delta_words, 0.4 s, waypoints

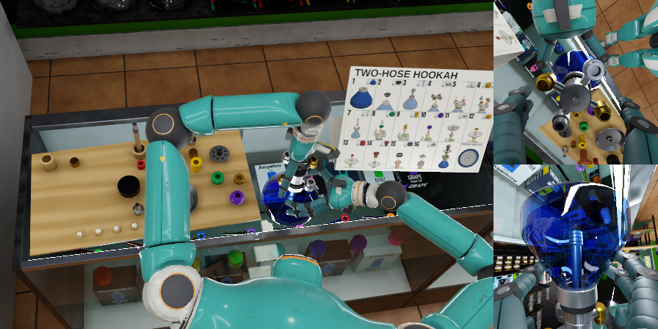R 210 1104 634, -86 42 28, -30 2 -95, 91, tips 0 -52 146, 12 63 147, -12 49 147. L 192 1016 639, 1 100 0, -48 1 -88, 126, tips 0 75 146, 12 -73 147, -12 -73 147. Base. Camera 1190, 6 84 54, 100 -7 0

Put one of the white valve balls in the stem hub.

R left 1 down 8 tipright 1 close 15t500519500i500486502m500485500 L left 1 up 22 away 1 tipaway 0t500501500i500499500m500499500 B500500500
